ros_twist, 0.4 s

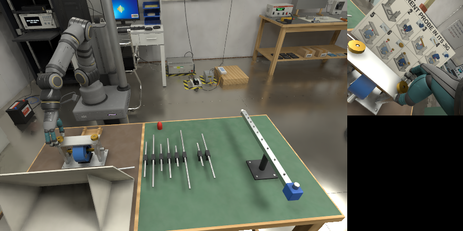R 515 0 130, -2 0 -100, 100 -9 -1, 35, tips 13 15 105, 18 64 106, 4 63 105. Base. Camera 1095 401 637, -80 5 -60, 9 100 -2

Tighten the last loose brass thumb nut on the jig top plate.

twist: {linear: {x: -0.002, y: -0.002, z: 0.004}, angular: {x: 0.03, y: -0.01, z: 1.86}}
gripper: {position: 0.036}
thumb: {thumb_x: 0.000, thumb_y: 0.000, thumb_z: 0.000}
index: {index_x: 0.000, index_y: 0.000, index_z: 0.000}
middle: {middle_x: 0.000, middle_y: 0.000, middle_z: 0.000}
cmd_vel: {linear: {x: 0.000, y: 0.000}, angular: {z: 0.000}}
